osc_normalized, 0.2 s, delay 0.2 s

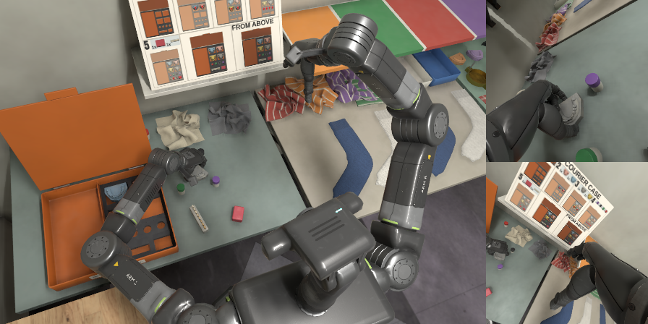R 471 -150 1306, 0 0 -100, 100 0 0, 96, tips 15 -12 123, 21 106 124, 4 106 125, -13 107 122, -28 104 102. L 569 99 817, 1 -1 -100, -51 86 -1, 37, tips 15 -11 125, 15 -80 125, 6 -44 69, -10 -40 61, -21 -40 55. Base. Camera -26 212 1901, 46 -23 -86, -34 -94 7

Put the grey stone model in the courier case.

[0.000, 0.000, 0.000, 0.000, 0.000, 0.000, -1.00, 0.000, 0.000, 0.000, 0.000, 0.000, 0.000, 0.000, 0.000, 0.000, 0.000, 0.000, 0.000, 0.000, 0.000, 0.000, 0.005, 0.001, 0.048, 0.000, 0.000, 0.000, 0.55, 0.000, 0.000, 0.000, 0.000, 0.000, 0.000, 0.000, 0.000, -0.011, 0.001, -0.007, -0.015, 0.000, -0.002, -0.007, 0.000, 0.000, 0.000]
